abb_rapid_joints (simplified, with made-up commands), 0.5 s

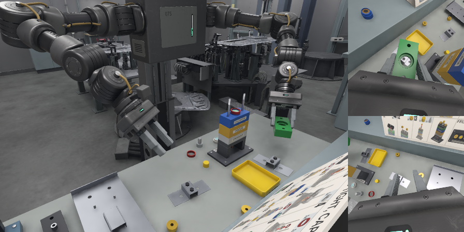R joints 101 73 -121 107 -25 -4 -90, 579 -432 217, 61 35 -71, 50 -87 0, 37. L joints 84 24 -112 83 -19 -3 -90, 660 37 150, 39 -59 -71, -84 -54 0, 52. Torso joints 892. Base. Camera 953 -681 528, -71 54 -45, 61 79 -2
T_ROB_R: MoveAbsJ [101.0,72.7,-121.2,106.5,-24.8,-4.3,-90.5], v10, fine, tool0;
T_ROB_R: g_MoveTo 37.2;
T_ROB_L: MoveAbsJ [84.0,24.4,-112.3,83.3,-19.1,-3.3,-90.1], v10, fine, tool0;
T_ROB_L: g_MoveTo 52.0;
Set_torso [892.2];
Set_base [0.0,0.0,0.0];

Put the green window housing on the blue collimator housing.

T_ROB_R: MoveAbsJ [100.9,72.7,-121.2,106.5,-24.6,-4.4,-90.5], v10, fine, tool0;
T_ROB_L: MoveAbsJ [94.5,20.2,-110.4,88.5,-25.4,7.7,-90.9], v300, fine, tool0;
T_ROB_L: g_MoveTo 42.0;
Set_torso [893.4];
